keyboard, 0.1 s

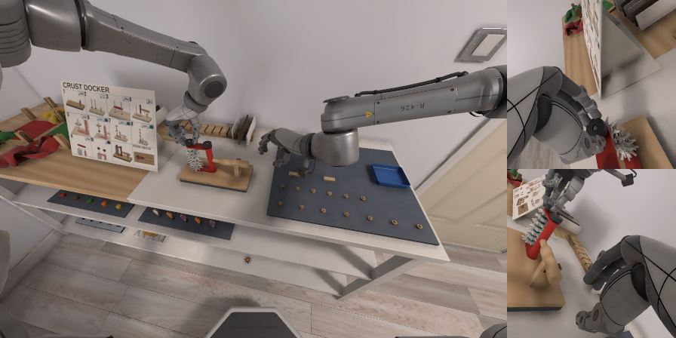R 53 396 440, -28 91 31, -62 -42 66, 40, tips 14 23 134, 26 79 135, 7 79 136, -11 43 71. L -219 371 494, 0 100 0, 100 0 -8, 21, tips 15 -31 134, 25 -68 135, 7 -67 135, -11 -47 60. Base. Head 0 46. Camera 530, 0 72 70, 100 0 0

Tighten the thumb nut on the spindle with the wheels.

L> e1 x15
